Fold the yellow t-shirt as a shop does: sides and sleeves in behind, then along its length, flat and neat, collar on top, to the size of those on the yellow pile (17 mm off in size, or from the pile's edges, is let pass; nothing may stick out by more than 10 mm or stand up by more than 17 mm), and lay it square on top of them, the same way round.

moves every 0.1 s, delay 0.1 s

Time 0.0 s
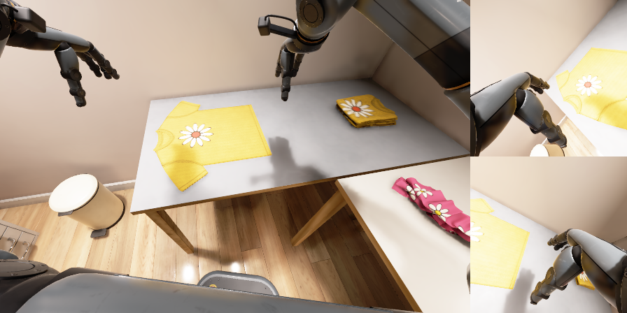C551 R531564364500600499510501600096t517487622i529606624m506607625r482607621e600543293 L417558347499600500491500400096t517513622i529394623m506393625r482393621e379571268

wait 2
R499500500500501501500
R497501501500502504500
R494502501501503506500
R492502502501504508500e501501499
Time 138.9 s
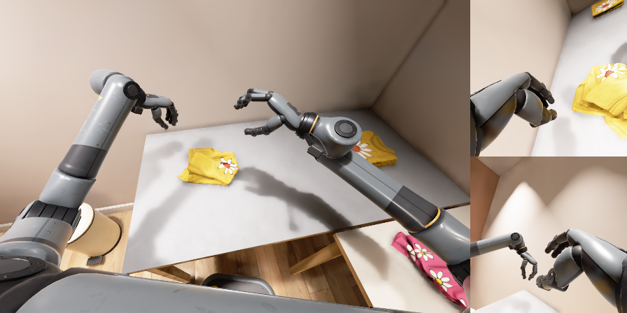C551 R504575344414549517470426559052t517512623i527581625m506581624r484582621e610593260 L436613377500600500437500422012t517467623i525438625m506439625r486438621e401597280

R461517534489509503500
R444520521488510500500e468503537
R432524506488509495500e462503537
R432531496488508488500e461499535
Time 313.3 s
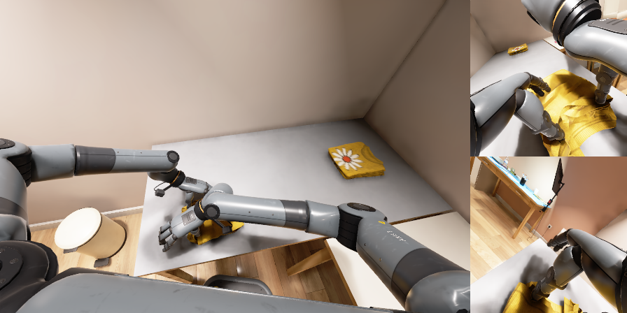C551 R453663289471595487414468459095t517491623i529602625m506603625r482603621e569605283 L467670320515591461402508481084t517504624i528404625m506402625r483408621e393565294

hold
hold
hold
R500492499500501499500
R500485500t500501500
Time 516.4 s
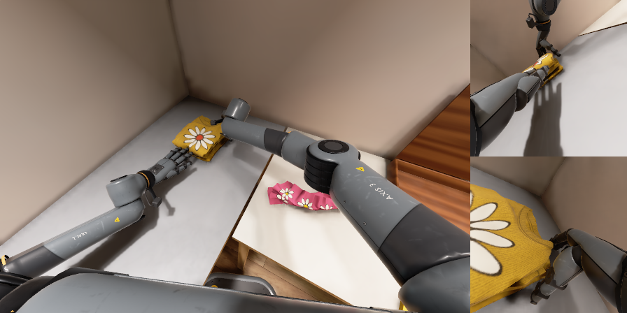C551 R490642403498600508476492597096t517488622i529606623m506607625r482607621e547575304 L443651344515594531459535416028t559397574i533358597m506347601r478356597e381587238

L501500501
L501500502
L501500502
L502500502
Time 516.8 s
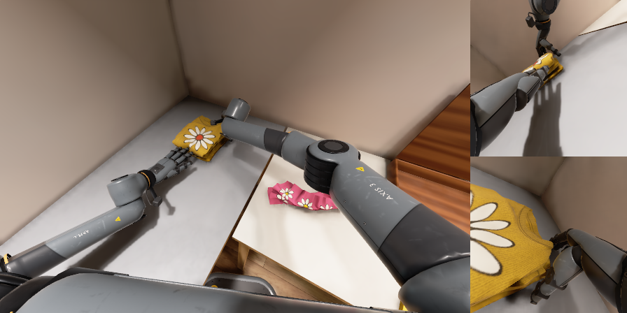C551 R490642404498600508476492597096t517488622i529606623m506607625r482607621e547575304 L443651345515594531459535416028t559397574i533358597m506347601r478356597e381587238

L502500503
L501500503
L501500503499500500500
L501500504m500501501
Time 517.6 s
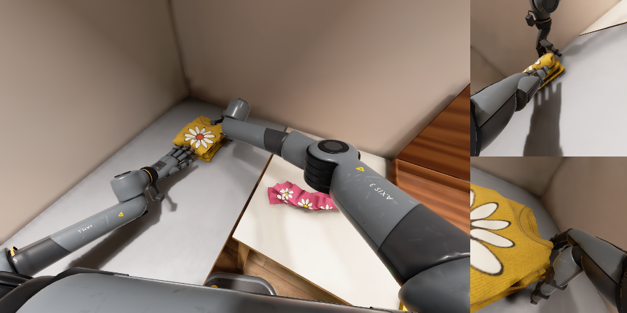C551 R490642404498600508476492597096t517488622i529606623m506607625r482607621e547575304 L444651348515594531459535416028t559397574i533358597m506347601r478356597e381588241

Ri500497501
Ri500496501
Ri499495502 Lm500501502
Ri499494502
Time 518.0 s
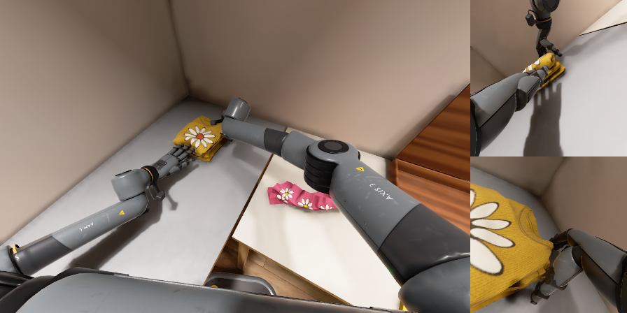C551 R490642404498600508476492597096t517488622i529603624m506607625r482607621e547575304 L445651349515594531459535416028t559397574i533358597m506347601r478356597e381588242

Ri499493502 L501501500
Ri499494501 Lm500501501
Lm500502501
hold
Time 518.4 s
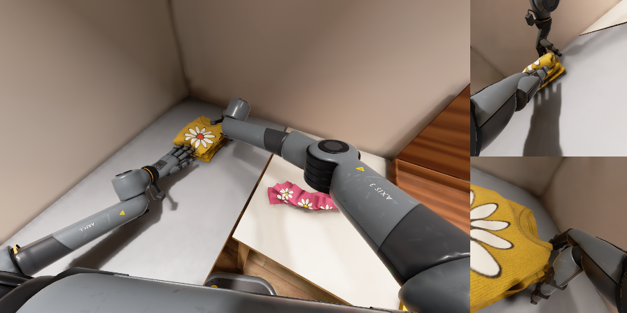C551 R490641404498600508477492597096t517487622i528598625m506607625r482607621e547575304 L445651349515594531459535416028t559397574i533358597m506347601r478356597e381588242

Ri500497501
hold
Ri500497501
Ri500496501
hold
Ri500497501 Lm500501502
hold
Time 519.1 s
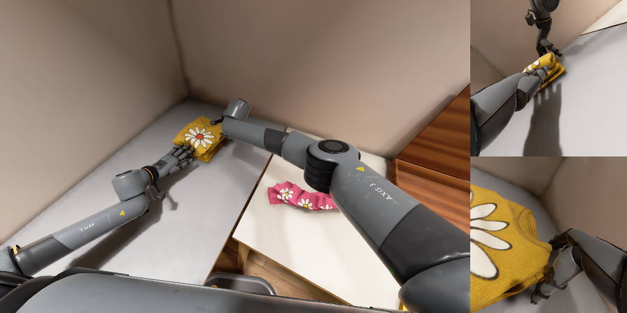C551 R490641404498600508477492597096t517487622i528597626m506607625r482607621e547575304 L445651349515594531459535416028t559397574i533358597m506347601r478356597e381588242

Ri500498500
hold
Ri500499500
Ri500498501
Ri500499500
hold
Ri500499500
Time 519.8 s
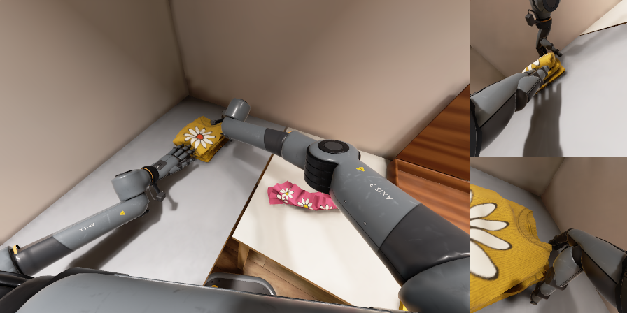C551 R490641404498600508477492597096t517487622i528598626m506607625r482607621e547575304 L445651349515594531459535416028t559397574i533358597m506347601r478356597e381588242

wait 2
Ri500498501
hold
Ri500498500
hold
Ri500499500 Lm500502502
L500500500
hold
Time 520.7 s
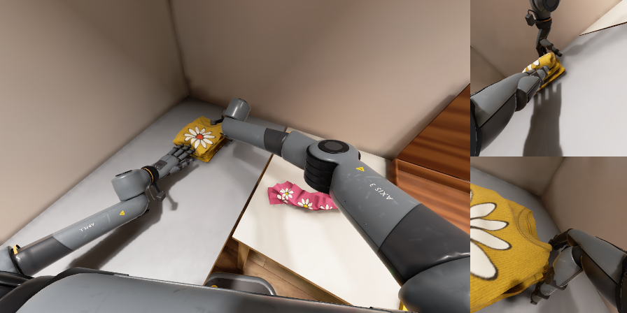C551 R490642404498600508477492597096t517487622i528598625m506607625r482607621e547575304 L445651349515594531459535416028t559397574i533358597m506347601r478356597e381588242

hold
Ri500499500
hold
Lm500501501
Ri500498501
hold
Ri500499500
hold
Ri500500499
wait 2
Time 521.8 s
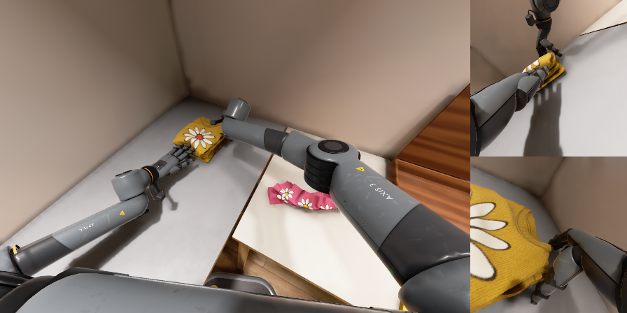C551 R490642404498600508477492597096t517487622i528598625m506607625r482607621e547575304 L445651349515594531459535416028t559397574i533358597m506347601r478356597e381588242

hold
Ri500498501 Lm500501501
Ri500497501
Ri500496501
hold
Ri500496501 L499500498
L497500494
L496499492
L496498491
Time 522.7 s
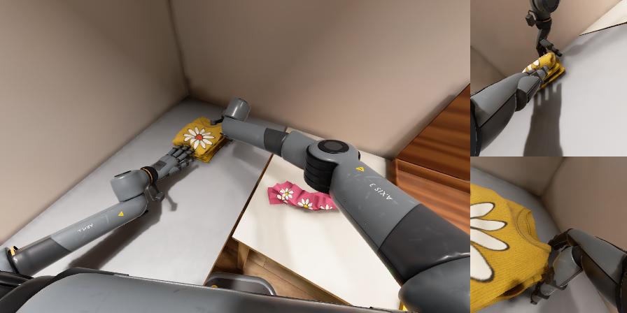C551 R490642403498600508477492597096t517487622i528595626m506607625r482607621e547575304 L444651347515594531459534416028t559397574i533358597m506347601r478356597e381588241

L497497493
L498497495m500499500
L499495497
Ri500499500 L499493499
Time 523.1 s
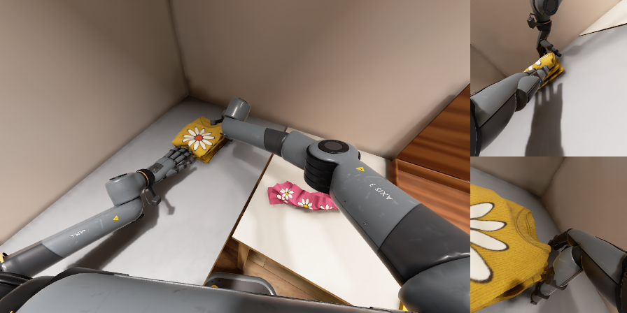C551 R490642404498600508476492597096t517487622i528595626m506607625r482607621e547575304 L443649344515594531459534416027t559397574i533358597m506348602r478356597e380586238

Ri500501500 L500491500501500500500m500500499
L500488501m500499498
L500486501
Ri501506499 L500485501501500499500m500498498
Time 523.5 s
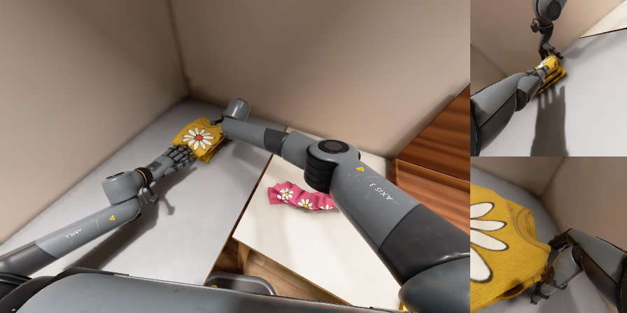C551 R490642404498600508476492597096t517487622i528596626m506607625r482607621e547575304 L443646344515594531459535416027t559397574i533358597m506348603r478356597e379583238

Ri501509498 L500486502m500498497
Ri501509498 L500488502501500499500m500498498
L502490504m500499498
L504493507502500500500m500501500
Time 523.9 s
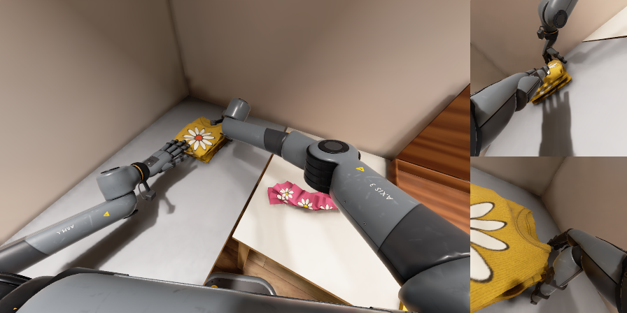C551 R490642403498600508476492597096t517487622i529604624m506607625r482607621e547575304 L442640345516593533459537416028t559397574i533358597m506347601r478356597e377580238

L506494513m500501500
L508494519502500499500e501502519
L510494524e503504524
R500500500 L512495527501500499500e506508526
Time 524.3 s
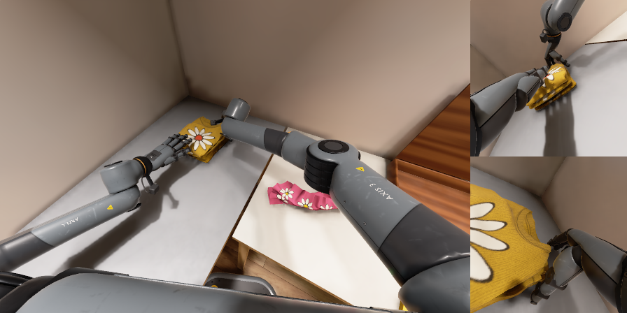C551 R490642404498600508476492597096t517487622i529604624m506607625r482607621e547575304 L445637351517592535459539417027t559397574i533358597m506348601r478356597e378581243

L514496528501500499500e507509527
L513497527
L512498524501500500500
L511500523
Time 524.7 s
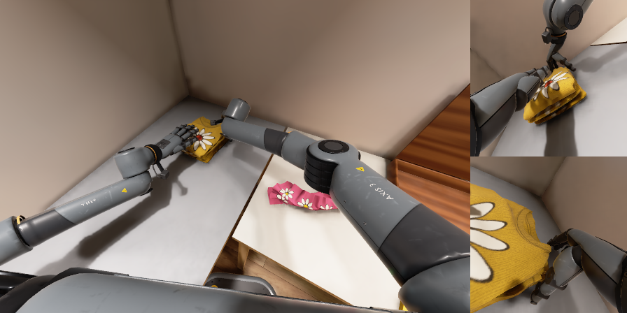C551 R490642403498600508476492597096t517487622i529604624m506607625r482607621e547575304 L450635363518592536460540418028t559397574i533358597m506347601r478356597e380584255

L511502522
L512503523
L511505522
L510506521
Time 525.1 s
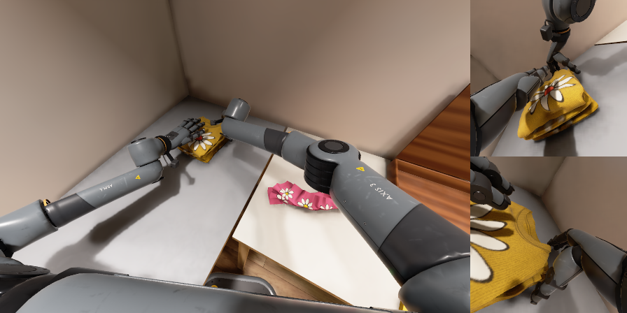C551 R490642403498600508476492597096t517487622i529604624m506607625r482607621e547575304 L455636373518591536460540418028t559397574i533358597m506347601r478356597e385587265

L508506518
L506507513
L504507508
L503508504
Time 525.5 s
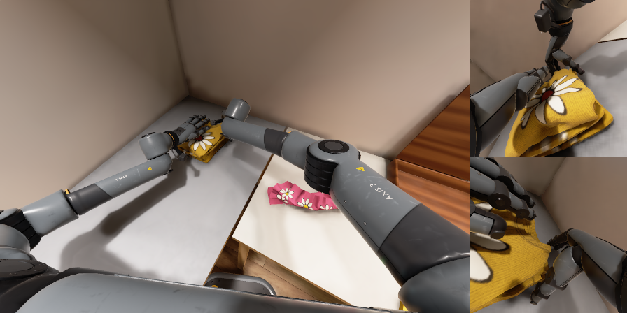C551 R490642403498600508476492597096t517487622i529604624m506607625r482607621e547575304 L459639381518592536459540418028t559397574i533358597m506347601r478356597e390591271

L501508502
L501509501
L500510501
L500510501
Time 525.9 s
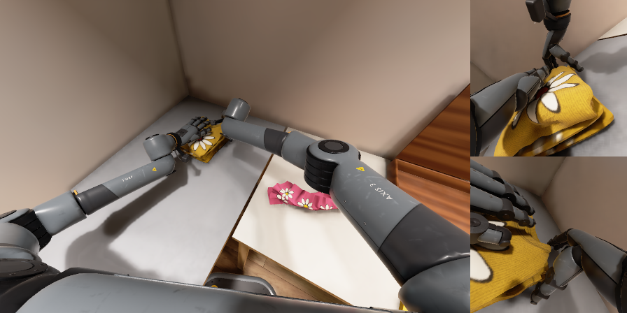C551 R490642403498600508476492597096t517487622i529604624m506607625r482607621e547575304 L459643382518591536460540418028t559397574i533358597m506347601r478356597e392593272

L500509501499500500500
L501508500
L501506500
L500505501
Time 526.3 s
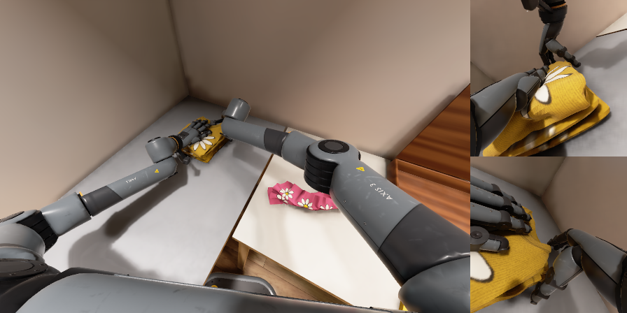C551 R490642403498600508476492597096t517487622i529604624m506607625r482607621e547575304 L460647382518592536459540418028t559397574i533358597m506347601r478356597e393595272

L500504501
L500504500
L500504500t499500500
L500503500
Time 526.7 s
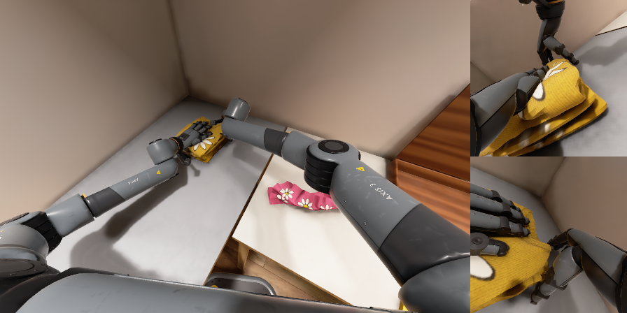C551 R490642403498600508476492597096t517487622i529604624m506607625r482607621e547575304 L460649382518592536459540418028t559397574i533358597m506347601r478356597e394596272

L500502500
hold
Lt500500501i500499499r500500501
hold
